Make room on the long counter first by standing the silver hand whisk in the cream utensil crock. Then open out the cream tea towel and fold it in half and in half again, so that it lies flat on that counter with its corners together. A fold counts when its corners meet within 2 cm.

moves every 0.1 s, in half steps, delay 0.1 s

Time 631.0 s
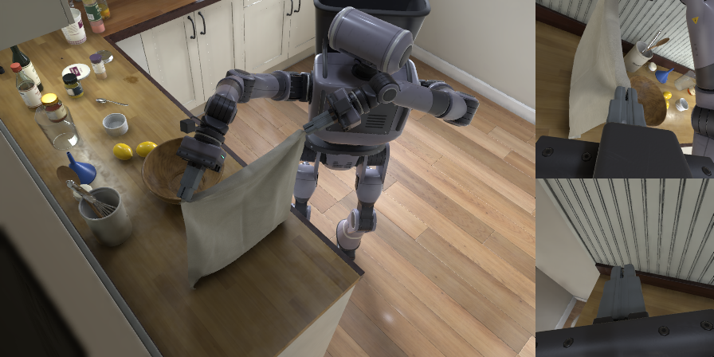C551 R461687387465548420409505542002e486695494 L531687440414543473456461581002e642693471

hold
hold
hold
hold
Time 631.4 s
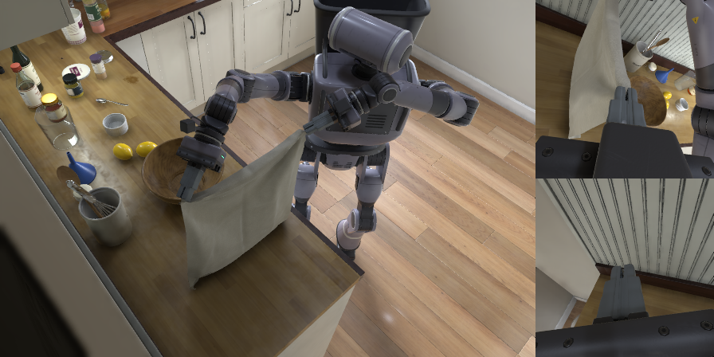C551 R461687387465548420409505542002e486695494 L531687440414543473456461581002e642693471

hold
hold
hold
hold
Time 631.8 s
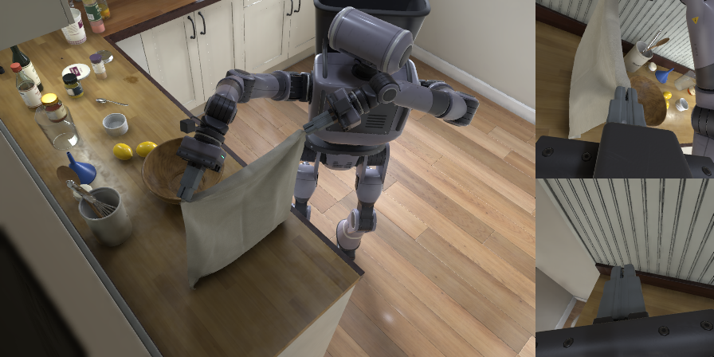C551 R461687387465548420409505542002e486695494 L531687440414543473456461581002e642693471

hold
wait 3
R505506496500498500500 L503506495499498497500
R509516489497496501500 L509516489502496494500
R518530478496494502500 L518530478502492489500
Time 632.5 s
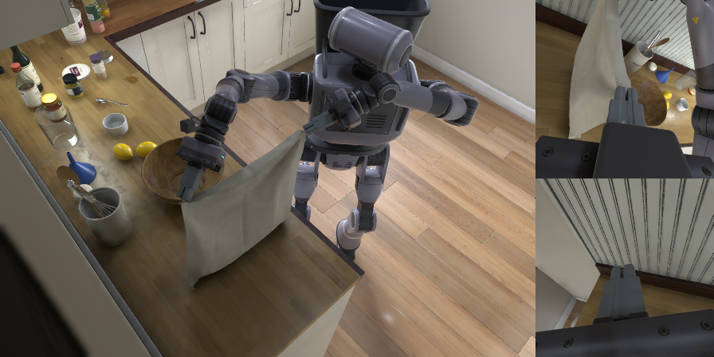C551 R461687386465548420409505542002e486695494 L531687440414543473455462581002e642693471

R528542468495492504500 L526542467502490485500
R539556456494490506500 L538556455503486481500
R544568450493488507500 L544566450504484479500
R546572446490488508500 L546572446505482477500
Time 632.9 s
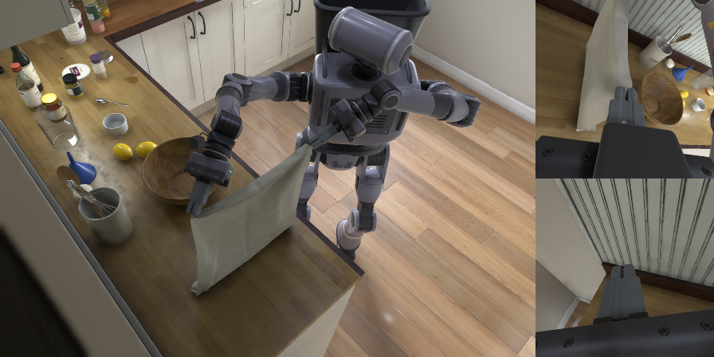C551 R468698378469544416407503536002e484701492 L538698432423554467444466576002e645695470

R548572447490488508500e507526478 L546572446506482475500
R549572448490488505500 L546572446505484477500
R548572450488488504500 L546574446503484481500
R545576451488490504500 L546576446503484483500
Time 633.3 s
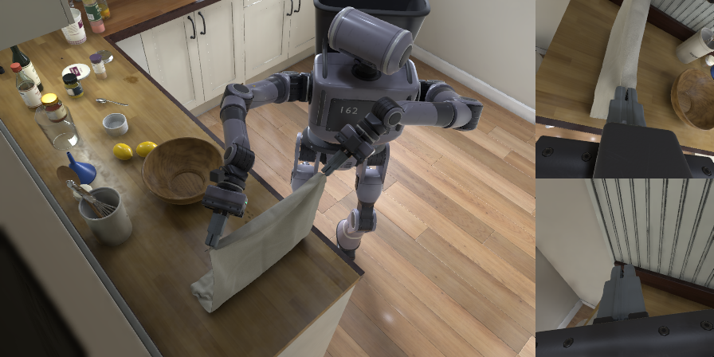C551 R476711369473537411404501529002e485705488 L546711422435566461432473568002e646697468

R547576452488490504500 L545578448503484483500
R546574453486490503500 L545578448502484485500
R546574453486490503500 L544578450502486485500
R541572457489492502500 L541578455502488485500e501520491
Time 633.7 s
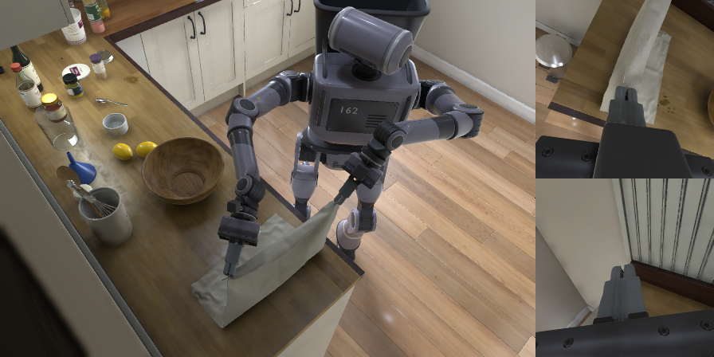C551 R486727358478528406403500523002e489714482 L556728411448573456422480559002e648701466

R533572466494494501500 L531574463502492485500e495520492
R509566489508498498500 L505566492502502489500e491520492
R484562511522502495500 L480562520501514491500
R465558530529506495500 L463558540501524491500
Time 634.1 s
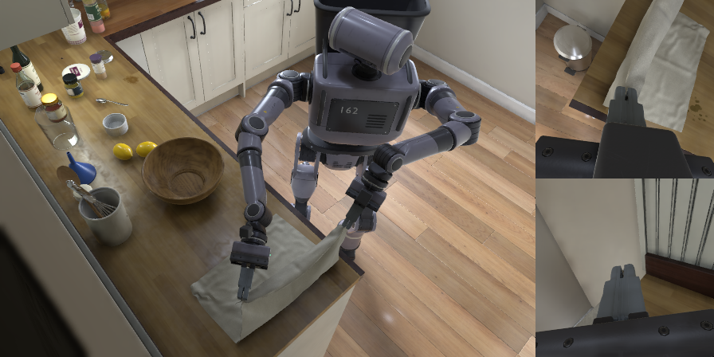C551 R492743351482525405402501519002e496724476 L561743403458579455418487555002e647706464

R462560538535508494500 L457556549501528491500
R463560540536508492500 L455556549501528491500
R463558540534508491500 L456556548500528493500
R463556540530506493500 L456554548499528494500
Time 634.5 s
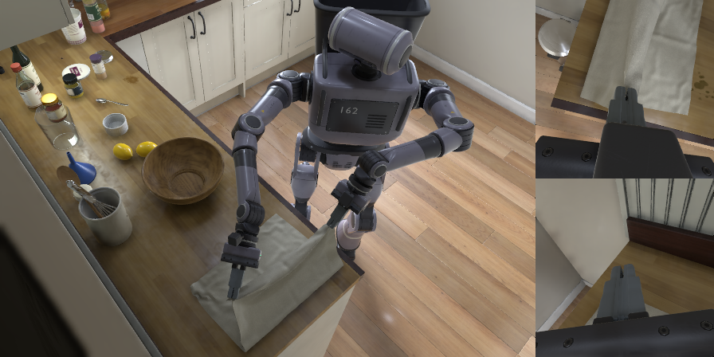C551 R484757359480551416403501524002e492724478 L552757414455582465430493571002e642713462

R464554539527506495500 L457554546498526496500
R466552538519508496500 L459552543497524498500
R466548538515508495500 L462550542496524500500
R465546537512508496500 L462548542494524501500
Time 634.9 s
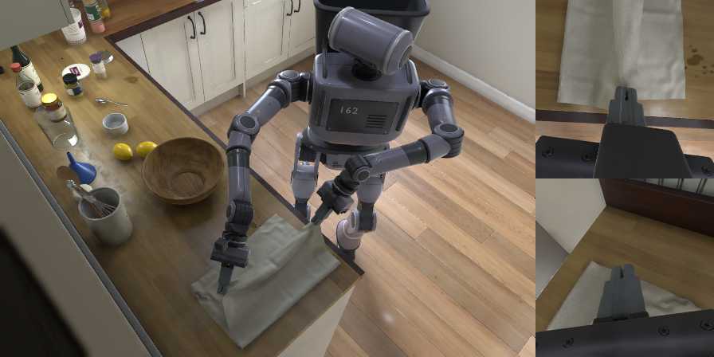C551 R478767367479564426404500528002e489726479 L544767423452583471443495582002e638717462

R466544535511506498500 L463546540494522501500
R472540530509506496500 L466542535497520501500
R477534526508504498500 L473534528497516501500
R484524518506504499500 L481524519497510501500
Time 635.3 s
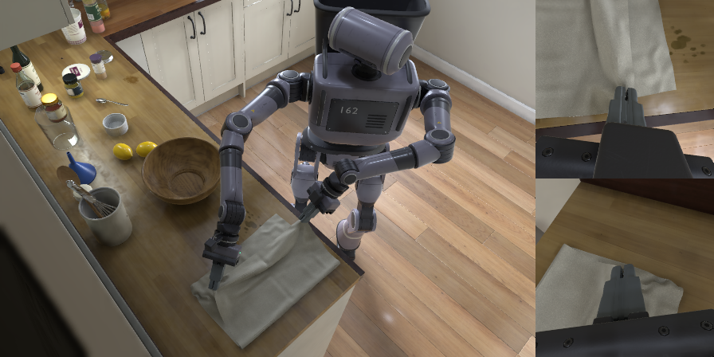C551 R471776374477570433405500532002e484727483 L536777431447582477457498590002e634723462

R491512511 L490514512497506501500
R497504505 L496506507500504500500
R499502502501500498500
hold
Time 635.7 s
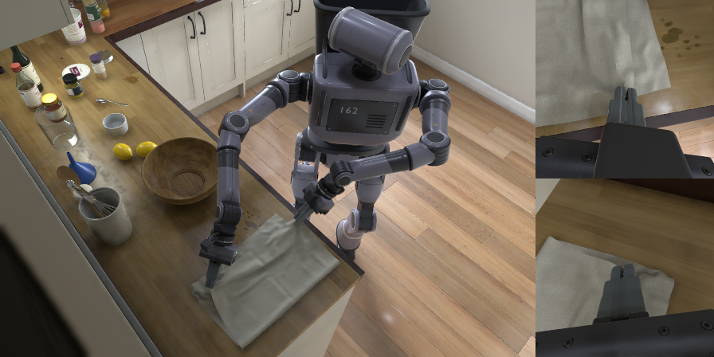C551 R468779377476572435406500534002e482728484 L533781434446581479462499593002e632725462

hold
hold
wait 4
R497502501 L496502502499502502500
R492504502497502501500 L489506507498502503500
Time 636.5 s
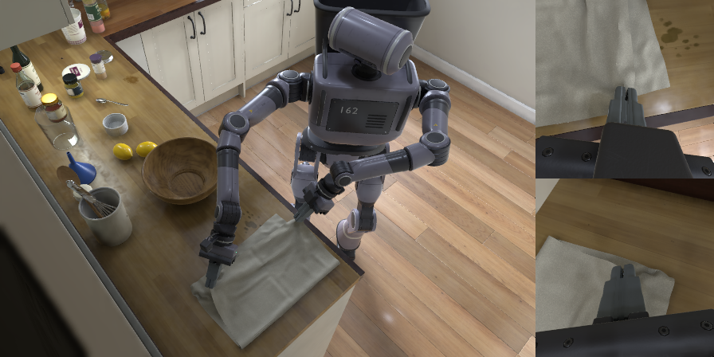C551 R468780377477573435406501534002e482728484 L533781434446581479463499593002e632725462

R481510504497506498500 L479512515497506508500
R475514506497508498500e497500501 L469514523497510512500
R470520507495510497500 L461518528495512516500
R469520509495510497500 L456522532494512517500
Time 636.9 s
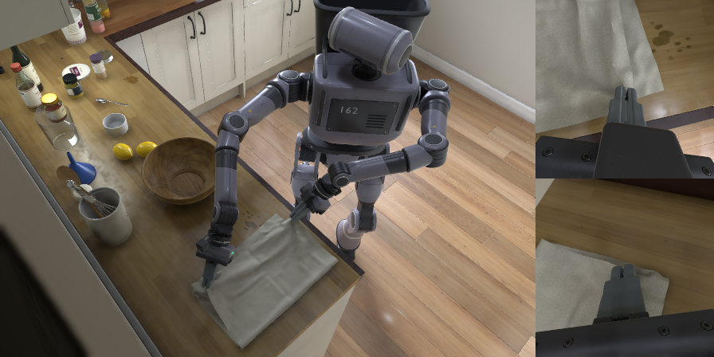C551 R465782377475572435407502537002e481729485 L529783437441578480467498594002e631728462

R468524510497510498500 L459524531496510514500
R472524511 L467524526497508508500
R479522508500504500500 L473520523500508504500
R481520507 L478518519501506503500
